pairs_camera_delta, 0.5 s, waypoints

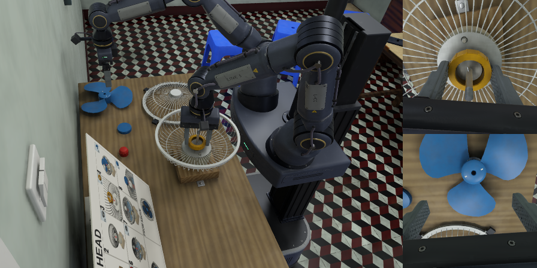R -347 -221 1250, -9 71 70, -28 -69 67, 110. L -13 21 1058, -8 71 70, -100 -6 -6, 54. Base. Camera 1678, 9 -71 -70

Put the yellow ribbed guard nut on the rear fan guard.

R: position x=+0 y=+0 z=+0 | L: position x=-1 y=+2 z=+2 rotation rx=-0.1 ry=-0.1 rz=+0.0 grip=-21 | base forward=+0 left=+0 turn_left=+0.0
